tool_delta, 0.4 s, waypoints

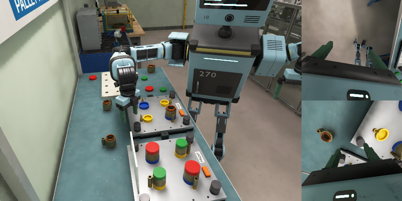R -100 572 742, 0 100 1, 59 -1 81, 70. L 592 462 719, 0 100 0, -96 0 27, 110. Base. Camera 1589, 0 55 84, 100 0 0

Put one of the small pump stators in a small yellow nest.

R537410536501501445501 L500500500 B500500500
